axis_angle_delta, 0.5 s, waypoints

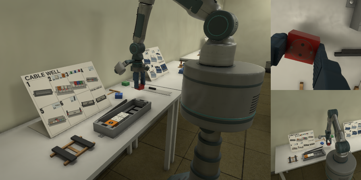R 495 68 92, 1 0 -100, -3 100 0, 49. Base. Camera -299 871 469, 67 -66 -34, -70 -71 0

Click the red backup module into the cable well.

position: -5.7 7.1 0.3; rotation: 0.00 0.01 1.00 33.5; gripper: 3.6
base: 0.0 0.0 0.0
